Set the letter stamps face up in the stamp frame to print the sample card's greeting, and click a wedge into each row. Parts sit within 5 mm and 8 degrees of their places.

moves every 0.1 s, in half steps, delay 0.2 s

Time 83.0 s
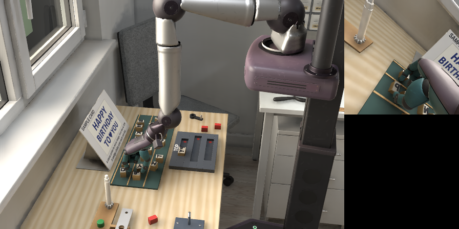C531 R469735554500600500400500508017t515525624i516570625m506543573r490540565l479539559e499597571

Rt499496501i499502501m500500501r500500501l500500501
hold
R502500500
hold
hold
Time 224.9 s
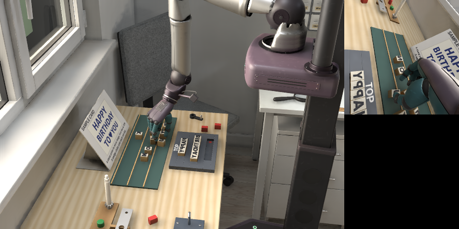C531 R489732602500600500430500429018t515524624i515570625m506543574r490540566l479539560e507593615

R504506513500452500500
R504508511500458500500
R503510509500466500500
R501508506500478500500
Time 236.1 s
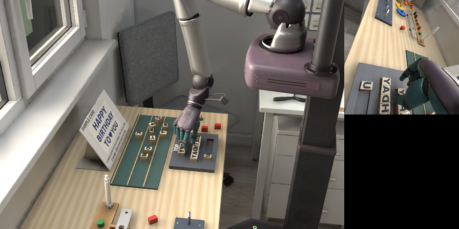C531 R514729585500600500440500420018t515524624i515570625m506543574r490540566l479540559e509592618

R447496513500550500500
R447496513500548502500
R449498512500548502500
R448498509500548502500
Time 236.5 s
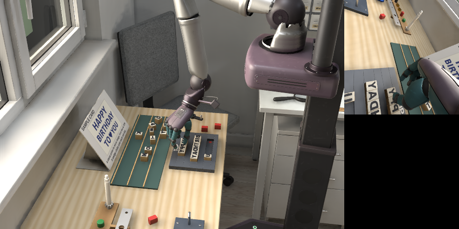C531 R504729587500600500419500442018t515524624i515570625m506543574r490540566l479540559e509592619

R448500509500548500500
R448498509500548500500
R448496509500548500500
R448496509502550500500
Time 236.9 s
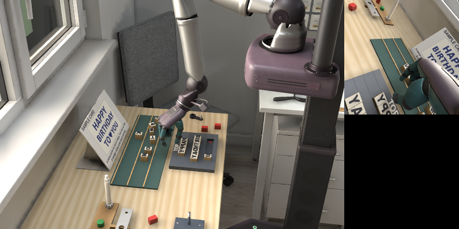C531 R496729588500600500408500462018t515524624i515570625m506543574r490540566l479540559e508592616

R448496509502550500500
R445498511502546500500
R445500515500542500500
R447506515500534500500
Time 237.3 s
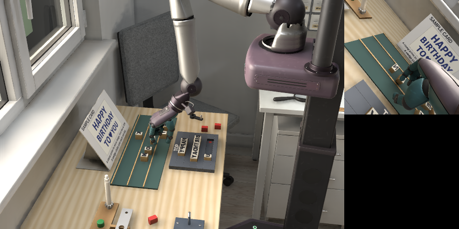C531 R488728589500600500401500487018t515524624i515570625m506543574r490540566l479540559e506591611

R451514512
R466522508
R481526505
R493522503
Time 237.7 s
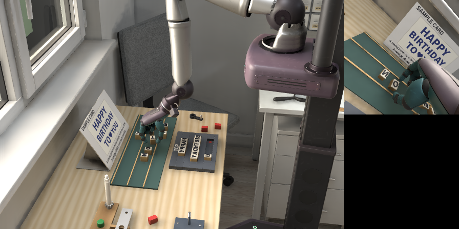C531 R479730591501600500400501505018t515524624i515570625m506543574r490540566l479540559e504592608

hold
R502506500
hold
hold
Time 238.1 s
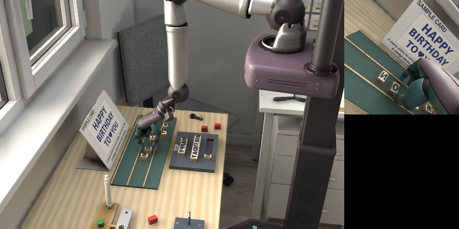C531 R478733592501600500400501505018t515524624i515570625m506543574r490540566l479540559e504595608

hold
R502502500
R502506502
R502510502
R502512502
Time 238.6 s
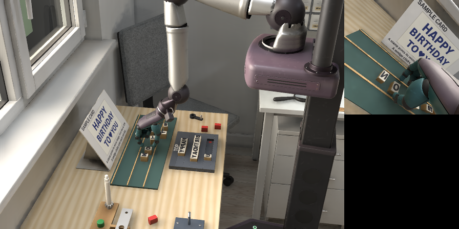C531 R478734592501600500400501505018t515524624i515570625m506543574r490540566l479540559e504595608

R502514502
R502516500
R500516500
R500514500
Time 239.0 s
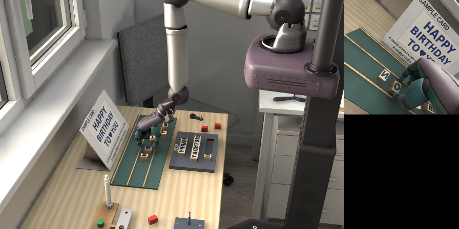C531 R478736592501600500400501505018t515524624i515570625m506543574r490540566l479540559e504598608

hold
hold
hold
Rt500504500i500496500
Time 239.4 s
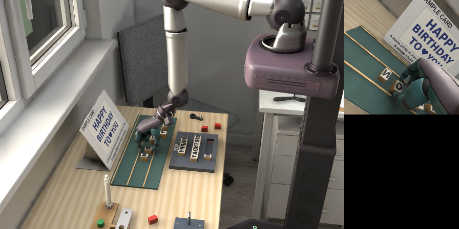C531 R477738592501600500400501505018t515524624i515570625m506543574r490540566l479540559e504599608

hold
Ri500496500
Rt500503500i500496500
Ri500495500
Rt500499500i500499500
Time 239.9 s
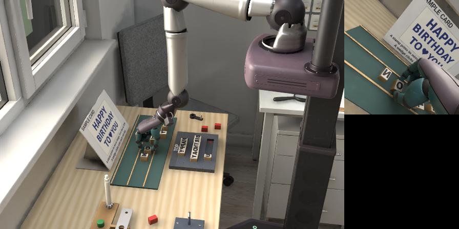C531 R477738592501600500400501505013t515527624i515567625m506543574r490540566l479540559e504600608

Rt500505499i501494498m500500499r500500499
Rt501511497i502490496m500500497r500500497l500500497
Rt501514496i502487496
Ri501489497m500500497r500500497
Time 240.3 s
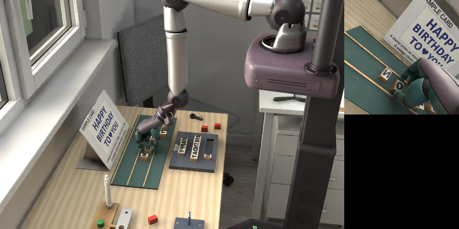C531 R477738592501600500400501505012t515527624i516564625m506543573r490540565l479540559e504600608

Rt501514497i501488497m500500497r500500497l501500498
Rt501513497m500500497l501501498
Rm500500497r500500497l501501498
Rm500500497r500500497l500500498
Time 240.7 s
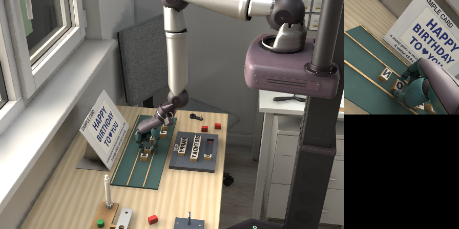C531 R477738592501600500400501505010t515529624i515565625m506543569r490540561l479540555e504600608

hold
Rm500500497r500501497l500500498
R502492502
R502482502
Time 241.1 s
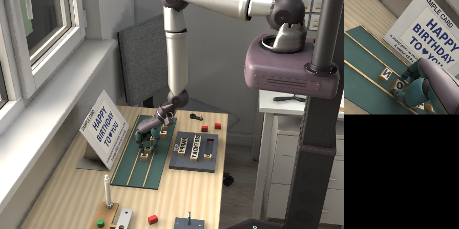C531 R477738592501600500400501505010t515529624i515565625m506543566r490540558l479540553e504600608

R502468502m500501498r500501499l500501499
R504454501
R514442498
R529438495m500501500r499501499l500501499
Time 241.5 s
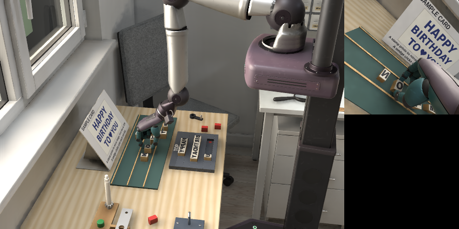C531 R477734592500600500400500505011t515529624i515565625m506544563r490541557l478541552e504596608

R556452491500502500500
R583470490500504500500
R604486487500506500500
R616496488500506500500e504526521
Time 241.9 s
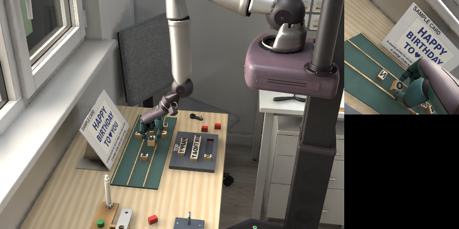C531 R486726591500600500400500507011t515529624i515565625m506545563r490542556l478542551e505588608

R622498487500508500500
R626500487500508500500
R628498488500508500500
R628500486500506500500
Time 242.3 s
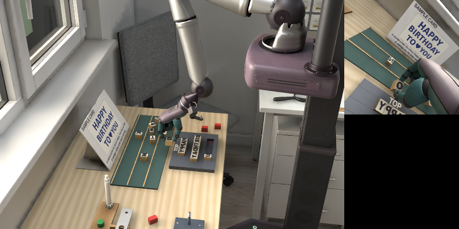C531 R505726589500600500401500511011t515529624i515565625m506545563r490542556l478542551e506593611

R624500487500506500500
R620502488500506500500
R605512492
R588522493
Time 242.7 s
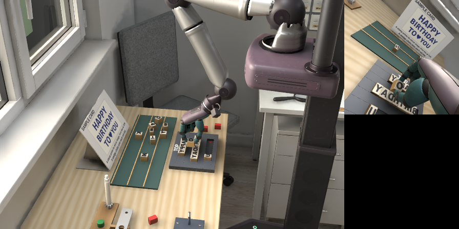C531 R522726587500600500401500514011t515529624i515565625m506545563r490542556l478542551e506604614

R560536496
R535544498
R516544499
R506536499
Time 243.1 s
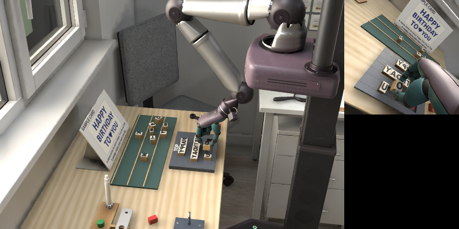C531 R533732586500600500401500515011t515529624i515565625m506545563r490542556l478542551e508616615

R502522500
hold
R502504500
hold
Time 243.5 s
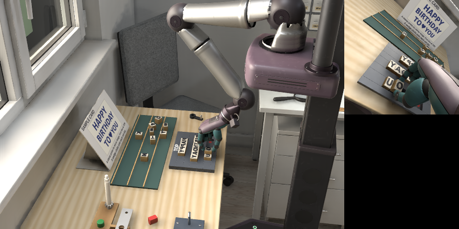C531 R533735586500600500401500515011t515529624i515565625m506545563r490542556l478542551e508621615

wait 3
R504500501
R504500501500502500500
hold
R502502500
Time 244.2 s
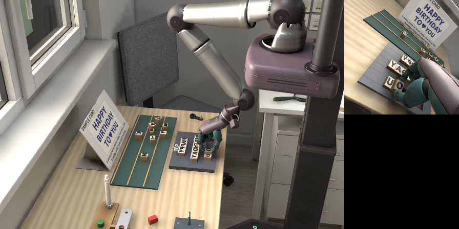C531 R534735586500600500401500515011t515529624i515565625m506545563r490542556l478542551e508621615

R502504498
R502506498
R501508496
R501508494
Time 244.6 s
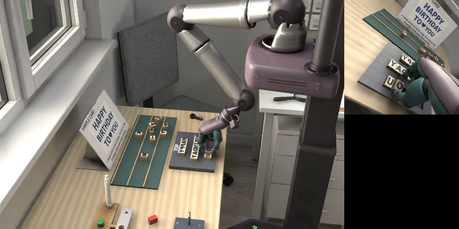C531 R534736586500600500401500515011t515529624i515565625m506545563r490542556l478542551e509622615

R501510494
R501508494
R501506496
hold
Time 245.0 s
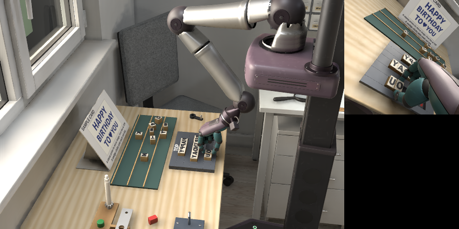C531 R534738585500600500401500515011t515529624i515565625m506545563r490542556l478542551e509623614

hold
hold
Rt501509498i502490498r500501500
Rt500503499i500497499
Rt500499500i500501500r500499500
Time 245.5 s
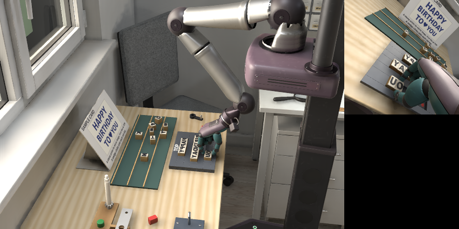C531 R533738585500600500401500515011t515529624i515565625m506545563r490542556l478542551e509624614

Rt500497500i500503500r500499500
Rt500497500i500503500
hold
Rt500498500m500499502r500500502l500499501
Ri500501500m500499505r500501504l500498504
